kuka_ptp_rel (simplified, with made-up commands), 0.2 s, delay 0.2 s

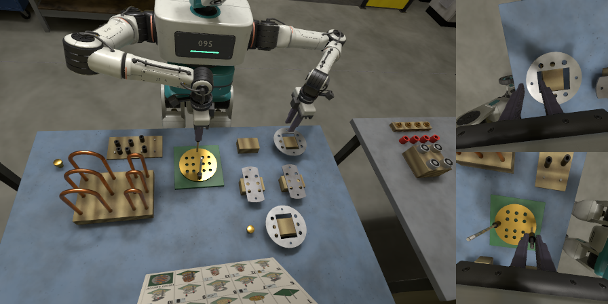R joints 108 18 -100 108 105 -81 -4, 368 -24 138, 0 0 -100, -100 -3 0, 17. L joints 119 100 -119 136 87 -93 -51, 274 386 82, 0 0 -100, 100 4 0, 37. Torso joints 326. Base. Camera 898 -77 872, -52 18 -84, 11 98 15

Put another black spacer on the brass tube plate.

R: PTP_REL {A1 -2.70, A2 -0.49, A3 -2.07, A4 -0.14, A5 -3.36, A6 2.04, A7 0.74}
R: GRIP(8.8)
